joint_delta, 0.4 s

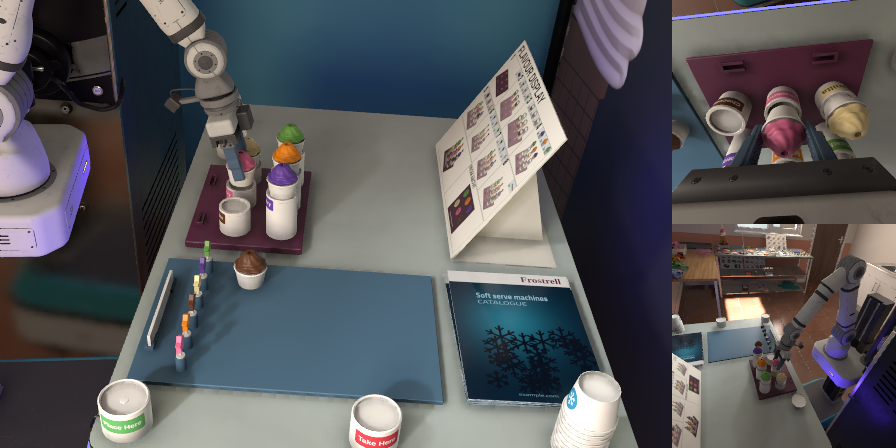R joints 2 14 133 -4 19 10, 485 -18 99, 25 -3 -97, 14 99 1, 53. Torso joints 501. Camera 495 -1275 853, 11 81 -57, 99 -10 6

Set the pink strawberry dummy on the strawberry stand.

R501512505497483502495
